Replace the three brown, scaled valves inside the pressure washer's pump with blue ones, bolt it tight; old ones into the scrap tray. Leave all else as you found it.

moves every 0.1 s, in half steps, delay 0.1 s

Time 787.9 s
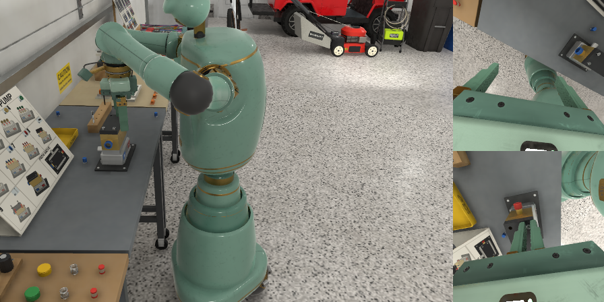C530 R413647562500600501600500507009e391593631 L434617489500600501470499595110e486576440

R502500502500466500497
R502500502500440500505
R502500502500416500500
R502500502500400500500
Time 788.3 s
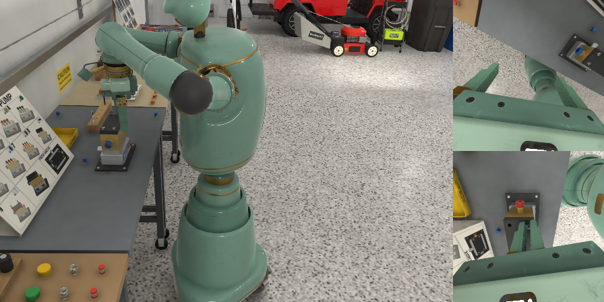C530 R413647562500600501595500532009e391591632 L434617489500600501470499595110e486576440

R502500502500396502500
R502500502500396502500
R502498502500396500500
R502498502500396500500
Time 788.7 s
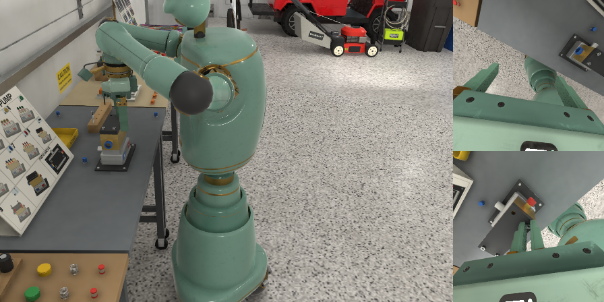C530 R413647562499600500545500589009e392587632 L434617489500600501470499595110e486576440

R500498502500396500500
R500498502500396500500
R500498502500396500500
R500498500500396502500
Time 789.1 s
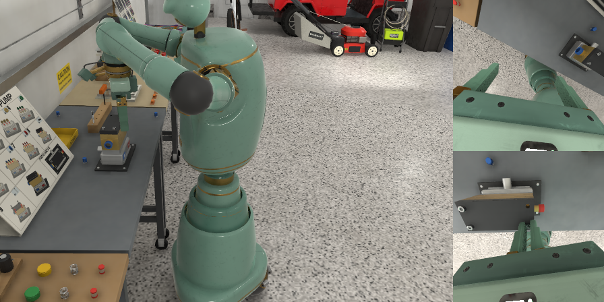C530 R413647562500600499468500595009e393583632 L434617489500600501470499595110e486576440

R500498500500396502500
R500498500500396500500
R500498500500394500500
R500498500500394500500
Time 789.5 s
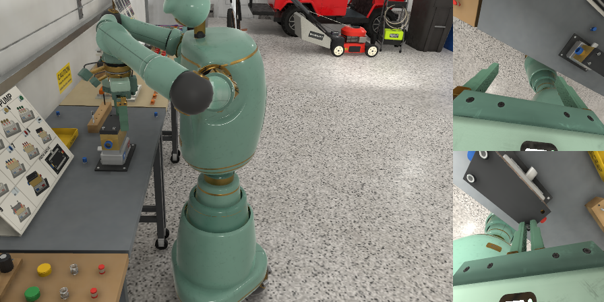C530 R413647562500600499410500543009e394579631 L434617489500600501470499595110e486576440

R500498500500396500500
R502498500500396500500
R502498500500396500500
R502498500500396500500
